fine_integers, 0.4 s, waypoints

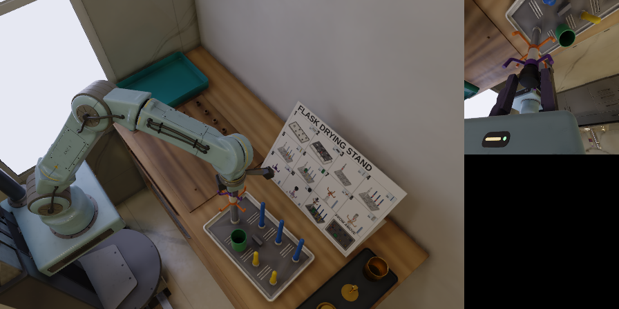R 481 -367 262, -1 1 -100, -32 -95 0, 39. Base. Camera 246 -743 1145, 29 45 -84, 80 -60 -5
48102,-36722,26184,-30956,5084,96,3942,0,0,0

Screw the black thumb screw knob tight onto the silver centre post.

49611,-36581,26212,-30168,-8668,3,3942,-10,56,1
